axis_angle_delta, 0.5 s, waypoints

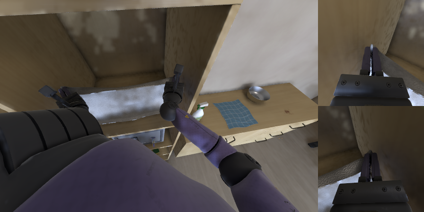R 403 187 1449, 92 37 -9, 38 -92 9, 3. L 94 505 1447, 19 98 8, 98 -19 0, 3. Head 35 55. Camera 73 47 1749, 47 33 -82, 57 -82 0

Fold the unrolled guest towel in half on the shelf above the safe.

right position: -2.4 -2.4 0.7; rotation: -0.36 0.93 -0.06 2.2; gripper: 0.0
left position: -1.5 -1.3 0.6; rotation: 0.83 -0.07 0.56 1.7; gripper: 0.1
